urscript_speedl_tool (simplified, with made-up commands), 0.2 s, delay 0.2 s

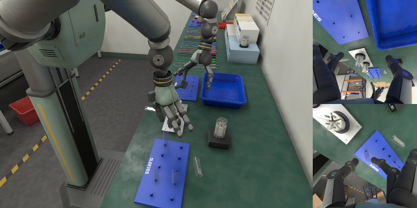R 21 457 538, 6 99 -9, 59 -11 -80, 30, tips 0 -25 145, 23 102 130, 0 23 147, -23 102 130. L 171 462 819, -22 93 -30, 80 0 -60, 105, tips 0 62 145, 23 -102 129, 0 -61 147, -23 -102 129. Base. Camera 568, -2 58 81, 100 3 0

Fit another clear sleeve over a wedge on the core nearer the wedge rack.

right: speedl(in_tool([-0.020, 0.013, 0.008, 0.00, 0.01, -0.12]), a=5)
right: rq_move(194)
right: set_thumb([0.000, 0.000, 0.000])
right: set_index([0.000, 0.000, 0.000])
right: set_middle([0.000, 0.000, 0.000])
right: set_ring([0.000, 0.000, 0.000])
left: speedl(in_tool([-0.002, 0.001, 0.000, 0.00, 0.00, 0.00]), a=5)
left: rq_move(41)
left: set_thumb([0.000, 0.000, 0.000])
left: set_index([0.000, 0.000, 0.000])
left: set_middle([0.000, 0.000, 0.000])
left: set_ring([0.000, 0.000, 0.000])
set_base([0.000, 0.000, 0.00])
